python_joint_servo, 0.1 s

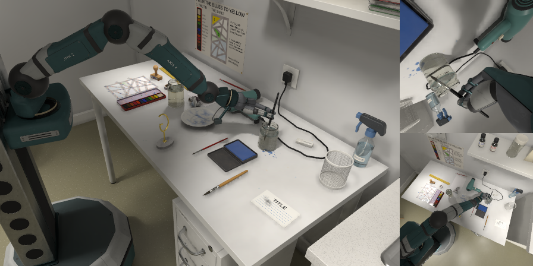R joints 15 55 80 -28 -105, 817 -245 126, 63 -77 -10, 69 61 -39, 3, tips 16 37 124, 25 54 126, 6 55 125. Torso joints 528. Base. Camera 255 -1044 717, 28 76 -58, 94 -34 1
arm.servo_j([0.267, 0.966, 1.403, -0.483, -1.838])
arm.gripper.move(0.003)
arm.move_thumb(0.016, 0.037, 0.124)
arm.move_index(0.025, 0.054, 0.126)
arm.move_middle(0.006, 0.055, 0.125)
torso.move(0.528)
base.move(0.000, 0.000, 0.000)

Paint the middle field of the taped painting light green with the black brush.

arm.servo_j([0.268, 0.973, 1.386, -0.473, -1.836])
arm.gripper.move(0.000)
arm.move_thumb(0.017, 0.050, 0.120)
arm.move_index(0.022, 0.047, 0.123)
arm.move_middle(0.006, 0.049, 0.122)
